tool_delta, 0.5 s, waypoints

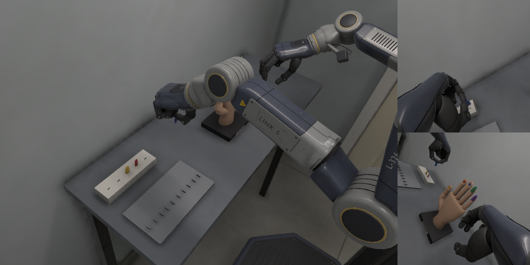R 262 483 752, -28 96 3, -96 -28 1, 30, tips 15 24 124, 24 69 125, 6 69 125, -10 40 66, -21 39 59. L -18 481 539, -5 99 12, 83 11 -55, 0, tips 18 -37 106, 20 -51 108, 7 -45 65, -10 -42 58, -22 -41 52. Base. Camera 650, 6 69 72, 100 -9 0

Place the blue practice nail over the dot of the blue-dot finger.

R500500500500500500501t500500500i500500500m500500500r500500500l500500500 L602536448501501502500t500495498i500504498m500500498r500500499l500499499 B500500500
